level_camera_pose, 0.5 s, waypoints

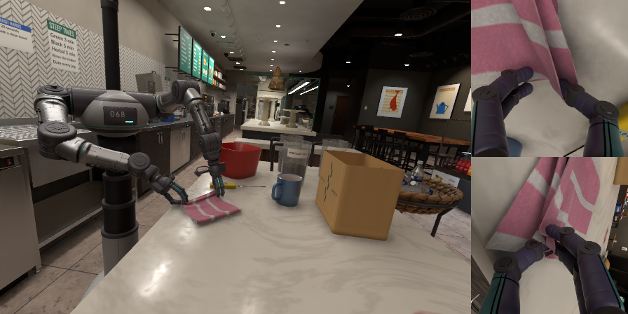R -134 288 606, 82 56 -13, 55 -83 -9, 0, tips 0 -4 96, 8 2 98, -8 2 99. L -35 287 691, 22 97 -6, -36 14 92, 17, tips 0 10 94, 8 -18 97, -8 -18 97. Camera 1176, 2 22 97, 100 -8 0
R467572401582556487555417491000t500500500i500500500m500500500 L491572423522597494464514592017t500500500i500500500m500500500

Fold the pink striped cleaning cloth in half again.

R466572401582556487555417491000t500517489i500485492m500483490 L492573423512599511461494592030t500515503
